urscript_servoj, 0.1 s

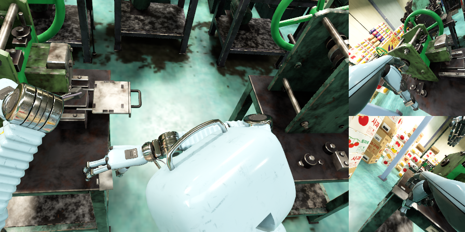R joints 20 64 -37 125 42 -23 10, 459 -82 10, 15 17 -97, 63 75 23, 91, tips 12 47 127, 25 154 127, 6 154 127, -9 63 72, -20 61 63. L joints 85 36 -26 109 38 -115 53, 610 51 340, 0 0 -100, -100 0 0, 108, tips 16 -23 126, 25 -155 127, 7 -155 127, -11 -156 122, -28 -156 103. Torso joints 255. Camera 141 185 919, 27 -54 -79, -77 -62 16
servoj([0.3408, 1.1186, -0.6530, 2.1896, 0.7345, -0.3940, 0.1774]) # right
rq_move(40) # right
set_thumb([0.012, 0.047, 0.127]) # right
set_index([0.025, 0.154, 0.127]) # right
set_middle([0.006, 0.154, 0.127]) # right
set_ring([-0.009, 0.063, 0.072]) # right
set_little([-0.020, 0.061, 0.063]) # right
servoj([1.4759, 0.6325, -0.4515, 1.9038, 0.6656, -2.0020, 0.9314]) # left
rq_move(0) # left
set_thumb([0.016, -0.023, 0.126]) # left
set_index([0.025, -0.155, 0.127]) # left
set_middle([0.007, -0.155, 0.127]) # left
set_ring([-0.011, -0.156, 0.122]) # left
set_little([-0.028, -0.156, 0.103]) # left
set_torso([0.255])

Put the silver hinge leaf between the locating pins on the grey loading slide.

servoj([0.3365, 1.0854, -0.6480, 2.1749, 0.7126, -0.3901, 0.1782]) # right
rq_move(41) # right
set_index([0.025, 0.154, 0.128]) # right
set_middle([0.006, 0.155, 0.127]) # right
